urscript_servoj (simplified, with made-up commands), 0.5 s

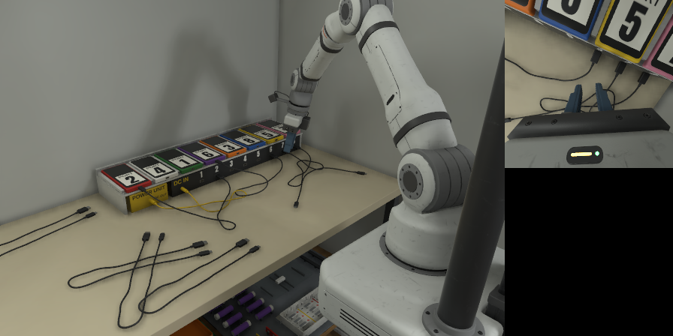R joints 23 44 89 12 41 -61, 651 -213 71, 16 9 -98, 50 -87 0, 24. Torso joints 544. Base. Camera -250 708 600, 69 -58 -43, -65 -76 0
servoj([0.3951, 0.7689, 1.5493, 0.2118, 0.7228, -1.0663])
rq_move(199)
set_torso([0.544])
set_base([0.000, 0.000, 0.0000])

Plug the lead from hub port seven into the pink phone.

servoj([0.3786, 0.6834, 1.6949, 0.2564, 0.7214, -1.4526])
